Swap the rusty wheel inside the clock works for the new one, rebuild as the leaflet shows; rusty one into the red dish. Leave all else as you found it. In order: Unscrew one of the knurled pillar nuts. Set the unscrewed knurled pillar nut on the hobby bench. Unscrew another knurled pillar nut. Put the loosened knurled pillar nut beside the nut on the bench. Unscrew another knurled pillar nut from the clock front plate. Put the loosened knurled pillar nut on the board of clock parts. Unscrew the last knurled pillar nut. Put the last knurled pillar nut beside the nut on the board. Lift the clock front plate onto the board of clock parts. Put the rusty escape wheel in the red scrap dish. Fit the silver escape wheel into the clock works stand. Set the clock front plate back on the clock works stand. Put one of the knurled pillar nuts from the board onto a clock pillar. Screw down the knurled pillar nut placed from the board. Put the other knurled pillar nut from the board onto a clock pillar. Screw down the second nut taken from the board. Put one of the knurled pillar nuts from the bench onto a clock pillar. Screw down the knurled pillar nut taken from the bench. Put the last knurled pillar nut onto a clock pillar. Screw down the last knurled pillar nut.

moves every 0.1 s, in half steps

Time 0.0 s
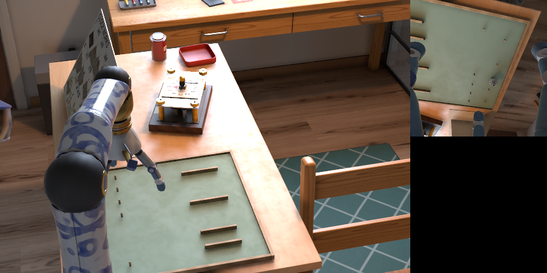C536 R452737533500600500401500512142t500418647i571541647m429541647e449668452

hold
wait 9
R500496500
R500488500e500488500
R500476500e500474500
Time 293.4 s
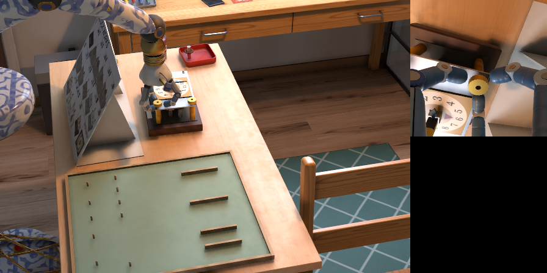C536 R461772660500600501400500508033t500476633i521512633m479512632e404665623

Rt500503500i497499500m502499500
Rt500505500i495498500m504498500
Rt500505500i495498500
Rt500504500i495497500m504498500
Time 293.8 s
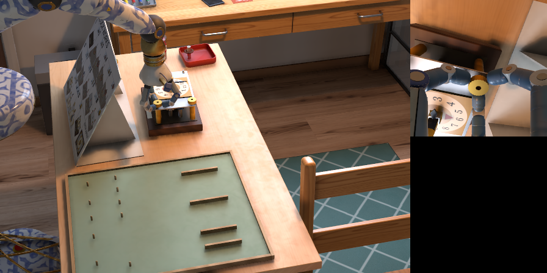C536 R461772660500600501400500508024t500480633i517510633m482510632e404665623

Rt500504500i495497500m504498500
Ri498498500m504498500
Rt500500499i497498498m502499499
Rt500503496i493496494m506496495
Rt500506495i489494492m510494493
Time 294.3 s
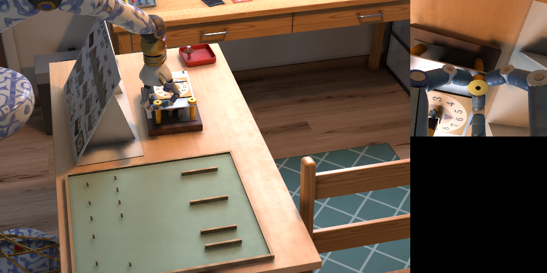C536 R461772660500600501400500508020t500482632i515509632m484509632e404665623

Ri490494493
R501498498500508500500t500504497i493495495m507496495
R500498500500550500500t500505497i492495495m508496495
R500498500500594500500m507496495e498488521
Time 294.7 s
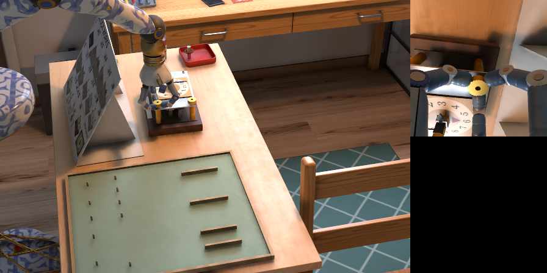C536 R461772660500600501406500533019t500482632i515508632m485509632e403664624

R500498500500616500500i491495494m508494495
R500498500500620500500t500506496i490494493m509493494
R500498500500620500500t500507496i489494493m509493493
R500500500500620500500
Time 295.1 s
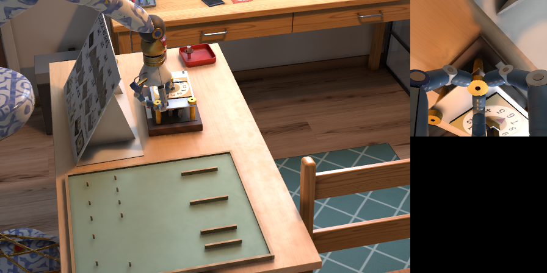C536 R461773660501600500467500594019t500482632i514508632m485509631e402661631

R501498498502618501500
R501498498502620501500
R500498497500620500500
R500498497500618500500
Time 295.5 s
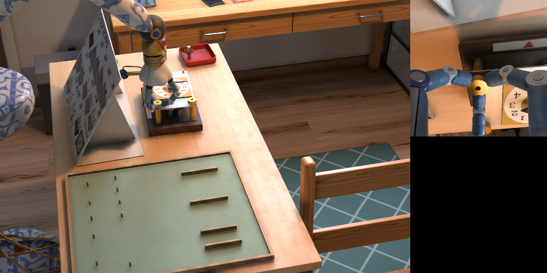C536 R461773660501600500553499585018t500483632i514508632m485509631e401658639

R500500497500618500500
R500498497500618500500
R498498499502618501500
R498500499502620501500
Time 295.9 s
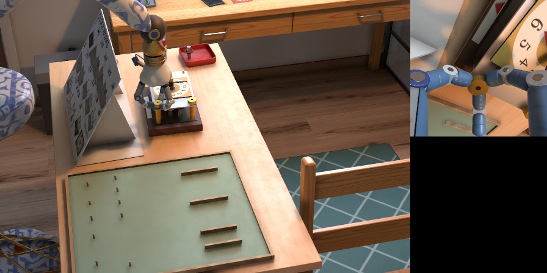C536 R461773660500600500599500511018t500482632i514508632m486509631e400657647

R498500499500620500500
R498500499500618500500
R498500499500618500500
R498498499500620500500m508492494
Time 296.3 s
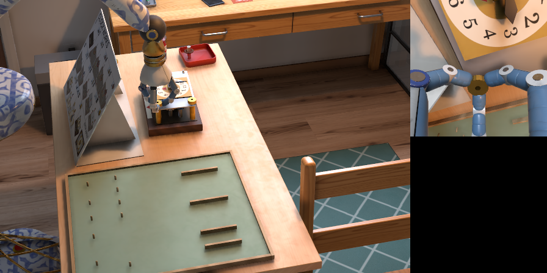C536 R461773660500600500571500429018t500482632i514508632m486509631e399657655

R498498499500620500500
R498500499500620500500
R498500499500618500500
R498498499500620500500
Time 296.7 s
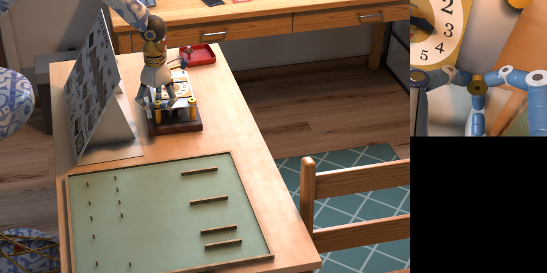C536 R461773660500600500489500401018t500482632i514508632m485508631e398659663

R498498499500620500500
R500500500500620500500
R499500502500620500500
R499498502500610500500
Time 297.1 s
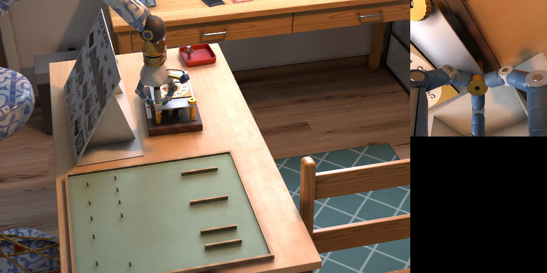C536 R461773660500600501415501447018t500482632i514508632m485508631e396661671

R502498501500568500500
R502498501499524502500i491493493
hold
hold
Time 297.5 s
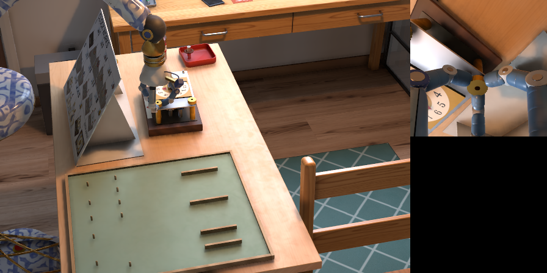C536 R461773660500600500406500466018t500482632i514508632m485508631e396663674

R502498501500496500500t500505497i493495495m507495495
R502498501500486500500t500502499i497498499m502498499
R502498501500446500500t500499500i500501500m499500500
R500498500500402500500t500499500i501500500m499501500
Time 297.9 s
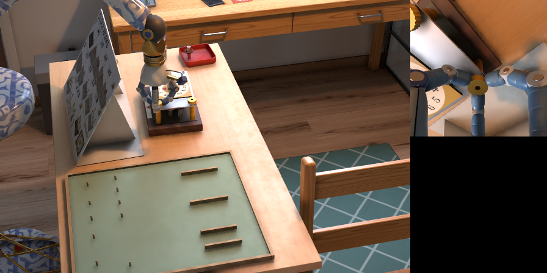C536 R461772660500600500419500442021t500481632i514510633m483509632e396662673

R500498500500380500500t500498500i502500500m499501500
R500498500500378500500t500497499i502500499m499501499
R500498500500382500500t500495500i506502499m496502500
R498498499500382500500m496503500
